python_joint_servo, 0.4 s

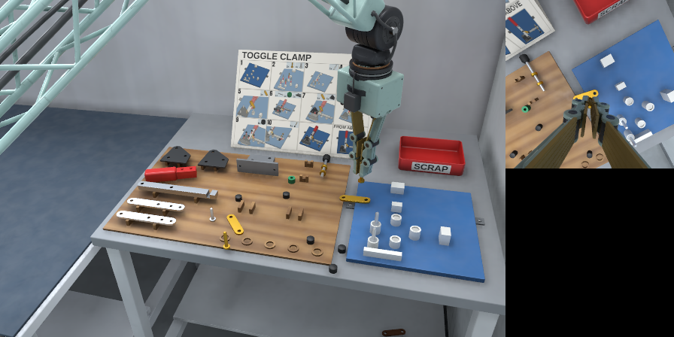R joints 70 53 75 0 51 0, 359 -889 115, 1 -1 -100, -94 -35 0, 6. Torso joints 154. Base. Camera -472 -406 744, 81 -20 -55, -28 -96 -6
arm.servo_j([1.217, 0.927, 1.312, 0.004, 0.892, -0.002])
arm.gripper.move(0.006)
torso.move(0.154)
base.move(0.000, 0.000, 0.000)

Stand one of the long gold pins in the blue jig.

arm.servo_j([1.310, 0.882, 1.389, -0.002, 0.869, -0.090])
arm.gripper.move(0.000)
